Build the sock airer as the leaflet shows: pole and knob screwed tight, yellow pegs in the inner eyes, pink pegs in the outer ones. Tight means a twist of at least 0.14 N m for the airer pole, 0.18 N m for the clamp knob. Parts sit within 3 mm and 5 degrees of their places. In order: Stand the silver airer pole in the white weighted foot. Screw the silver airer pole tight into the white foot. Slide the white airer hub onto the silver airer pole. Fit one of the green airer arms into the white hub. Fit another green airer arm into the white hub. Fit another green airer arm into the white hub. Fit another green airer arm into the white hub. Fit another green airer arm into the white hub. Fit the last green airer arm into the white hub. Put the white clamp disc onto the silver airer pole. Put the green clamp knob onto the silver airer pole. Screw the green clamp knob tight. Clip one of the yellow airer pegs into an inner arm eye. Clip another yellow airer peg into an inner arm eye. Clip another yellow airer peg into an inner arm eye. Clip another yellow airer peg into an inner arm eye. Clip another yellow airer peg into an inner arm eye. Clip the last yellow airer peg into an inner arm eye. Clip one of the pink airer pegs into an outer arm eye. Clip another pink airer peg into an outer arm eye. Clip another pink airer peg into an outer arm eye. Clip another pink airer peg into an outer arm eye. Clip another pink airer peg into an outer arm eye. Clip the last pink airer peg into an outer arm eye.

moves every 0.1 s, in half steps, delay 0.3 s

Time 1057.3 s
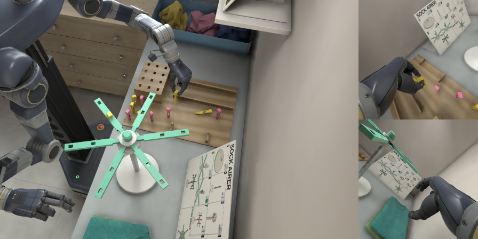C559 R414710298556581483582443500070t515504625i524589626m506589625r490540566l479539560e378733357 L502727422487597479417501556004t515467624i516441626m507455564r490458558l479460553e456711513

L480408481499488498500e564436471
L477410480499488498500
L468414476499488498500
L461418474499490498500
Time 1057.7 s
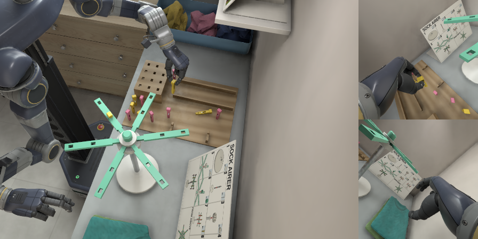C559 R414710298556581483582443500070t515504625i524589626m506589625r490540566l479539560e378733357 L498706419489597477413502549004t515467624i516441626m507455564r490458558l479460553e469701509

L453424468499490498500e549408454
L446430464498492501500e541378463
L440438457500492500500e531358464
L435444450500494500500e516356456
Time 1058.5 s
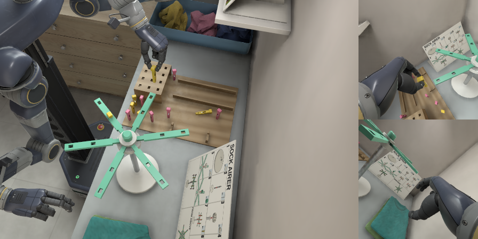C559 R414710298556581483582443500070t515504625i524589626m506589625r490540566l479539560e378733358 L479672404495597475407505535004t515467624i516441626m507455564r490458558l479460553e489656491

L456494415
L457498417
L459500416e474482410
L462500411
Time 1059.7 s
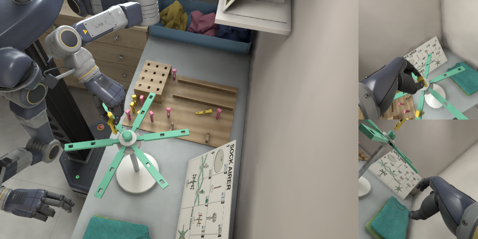C559 R414710298556581483582443500070t515504625i524589626m506589625r490540566l479539560e378733358 L453667347496597475406505533004t515467624i516441626m507455564r490458558l479460553e473638432

L501532452
L502526472
L503514489
hold
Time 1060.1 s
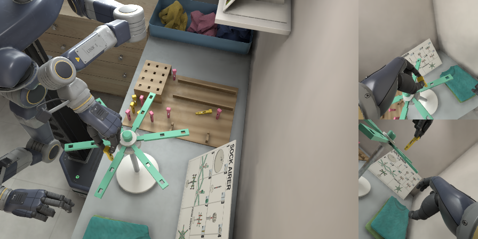C559 R414710298556581483582443500070t515504625i524589626m506589625r490540566l479539560e378733358 L452673328496597475406505533004t515467624i516441626m507455564r490458558l479460553e463642419

L499502502
hold
hold
hold
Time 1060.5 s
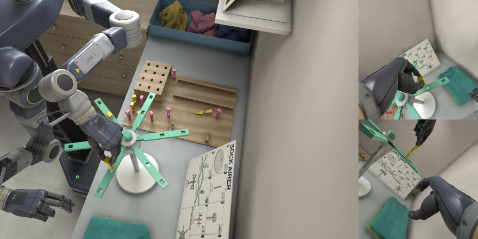C559 R414710298556581483582443500070t515504625i524589626m506589625r490540566l479539560e378733358 L453677324496597474406505533004t515467624i516441626m507455564r490458558l479460553e461645417

L499502504
hold
hold
Lt502493498r500499499l500499499
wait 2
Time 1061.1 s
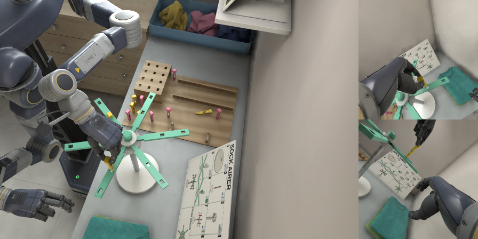C559 R414710298556581483582443500070t515504625i524589626m506589625r490540566l479539560e378733358 L452677324496596474406505533004t515467624i516441626m507455564r490458558l479460553e461645417

L497502505
L495504506
L495506506
L495508506
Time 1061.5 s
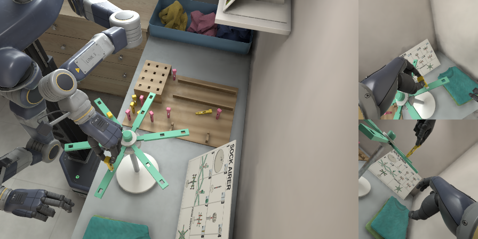C559 R414710298556581483582443500070t515504625i524589626m506589625r490540566l479539560e378733358 L453677324496596474406505533004t516467624i516441626m507455564r490457557l478459552e461645417

hold
hold
hold
L499502502
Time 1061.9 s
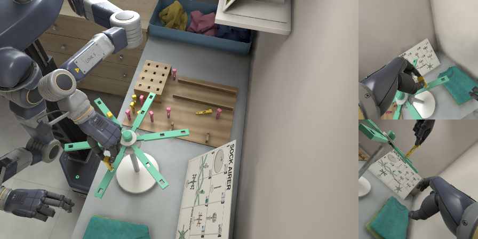C559 R414710298556581483582443500070t515504625i524589626m506589625r490540566l479539560e378733358 L452677325496596474406505533004t516467624i516441626m507455564r490457557l478459552e461645417

L498504501
L498506501
L499508502
L499508502
L501510502
L499510502
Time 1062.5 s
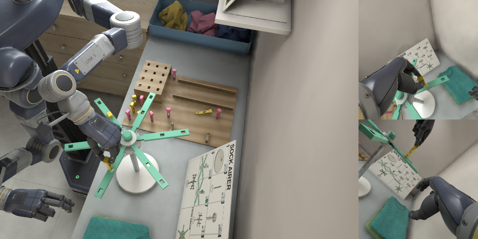C559 R414710298556581483582443500070t515504625i524589626m506589625r490540566l479539560e378733358 L452678325496596474406505533004t516467624i516441626m507455564r490457557l478459552e461645417

L499510502
L499512502
L499514502
L499514502
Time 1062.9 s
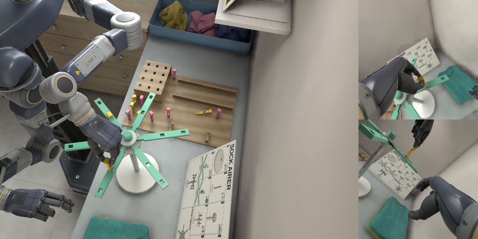C559 R414710298556581483582443500070t515504625i524589626m506589625r490540566l479539560e378733358 L452680325496596474406505533004t516467624i516441626m507455564r490457557l479459552e462646417

L499514502
L499512502t500493498
L499512504e501498502
L499514504
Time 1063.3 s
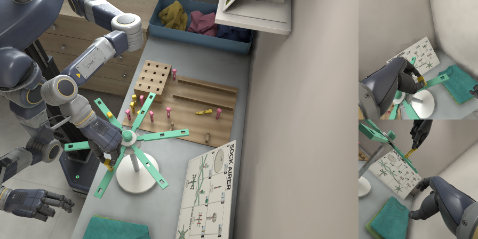C559 R414710298556581483582443500070t515504625i524589626m506589625r490540566l479539560e378733358 L451682325496596474406505533004t516467624i516441626m507455564r490457557l479459552e462648417

L499512502
L499512502
L499514502
L501514504
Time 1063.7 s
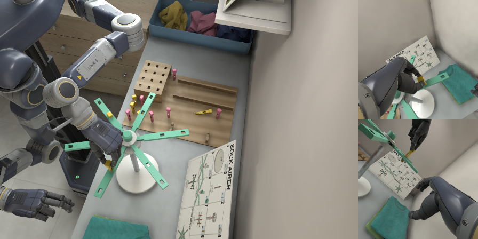C559 R414710298556581483582443500070t515504625i524589626m506589625r490540566l479539560e378734357 L452685325496596474406505533004t516467624i516441626m507455564r490457557l479459552e462648417

L501514504
L501512502
L498512501
L498514501
